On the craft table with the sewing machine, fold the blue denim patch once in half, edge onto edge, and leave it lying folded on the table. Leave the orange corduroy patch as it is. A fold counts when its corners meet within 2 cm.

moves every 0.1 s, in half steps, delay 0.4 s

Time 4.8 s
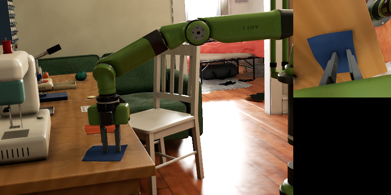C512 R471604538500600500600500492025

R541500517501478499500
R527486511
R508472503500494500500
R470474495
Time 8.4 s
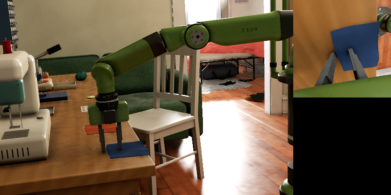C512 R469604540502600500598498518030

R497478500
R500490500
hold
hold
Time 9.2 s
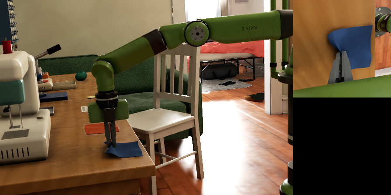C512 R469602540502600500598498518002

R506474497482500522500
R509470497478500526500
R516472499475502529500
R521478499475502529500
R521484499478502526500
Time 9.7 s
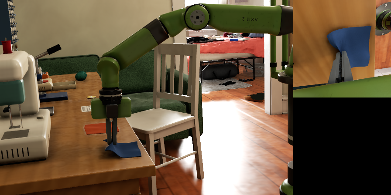C512 R469600540493600495598507518002

R517490498485502522500
R514496500491502520500
R514500498494502517500
R516500502494502517500
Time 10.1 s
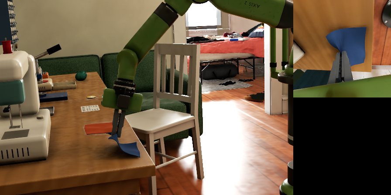C512 R472594539475595479595528515002

R513500499495502518500
R510504502498502518500
R507506499501502518500
R507506502502502517500
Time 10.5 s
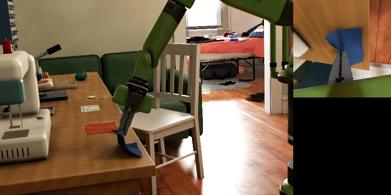C512 R476593539462588472590542511002

R507508502504504521500
R504514502506504527500
R503522503509504533500
R500530506510504531500
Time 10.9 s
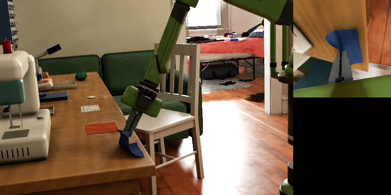C512 R478594540451582472584553509002

R498534507506502524500
R497524503502500514500
hold
R499500499501500501500
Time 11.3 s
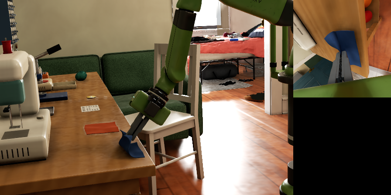C512 R479596540437574476574566509002

hold
hold
R500498500500500500523
R496486498
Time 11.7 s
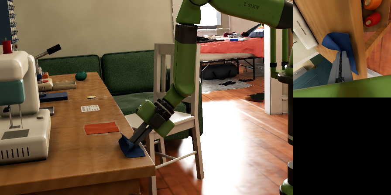C512 R479601541429567478566574510002

R493476498
R500474500
R514476503
R529472508
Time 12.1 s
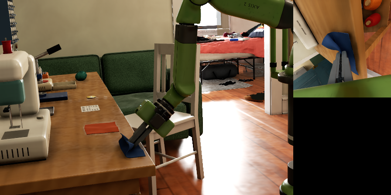C512 R479601540429567479566574510004

R539460512500500500540
R543432514500500500540
R541406514500500500540
R531396509500500500540
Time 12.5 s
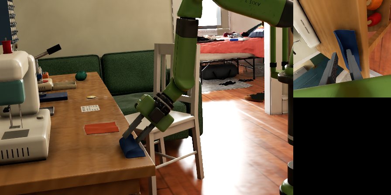C512 R479597540429567479566574510026

R522408506500500500540
R514440503500500500540
R504478502500500500531
R500498500
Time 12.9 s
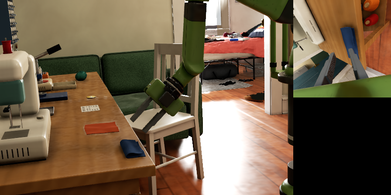C512 R487583543429567479566574510044

hold
hold
hold
hold
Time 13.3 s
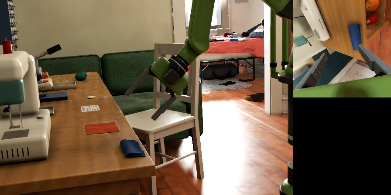C512 R491571544429567479566574510101

hold
hold
hold
hold
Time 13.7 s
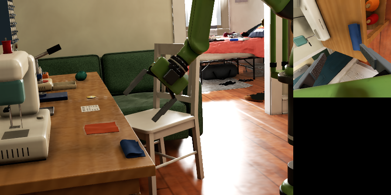C512 R491571544429567479566574510104

hold
hold
hold
hold
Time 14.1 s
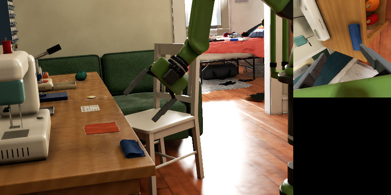C512 R491571544429567479566574510104

done
